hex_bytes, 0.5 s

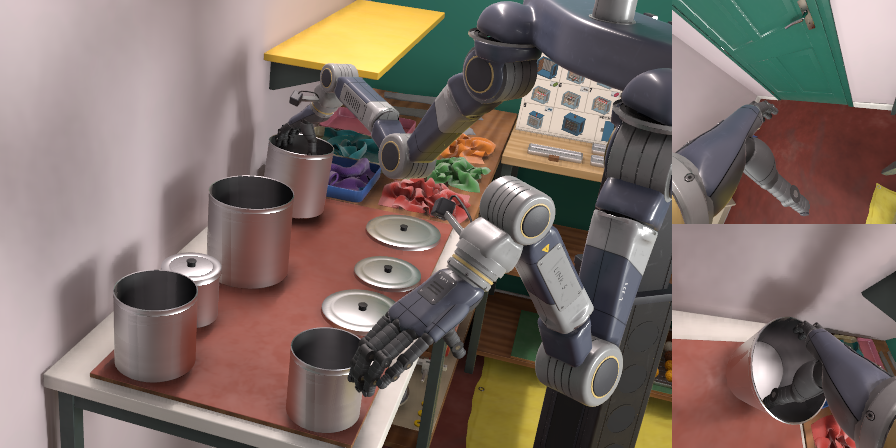R -13 749 1980, 7 99 -8, -64 10 76, 96, tips 18 -2 124, 22 132 105, 4 130 109, -13 130 105, -31 126 82. L 147 609 906, 0 100 0, 86 0 50, 96, tips 15 29 113, 21 -123 113, 4 -123 114, -13 -124 111, -29 -119 91. Base. Camera 910, 4 42 91, 100 -9 0

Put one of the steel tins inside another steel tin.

7F87EC7B880C7FB7D50008008008007F57E582281380980080E80D7F38027EF806800800800800800800000800800800800800800800800800800800800800800800800800800
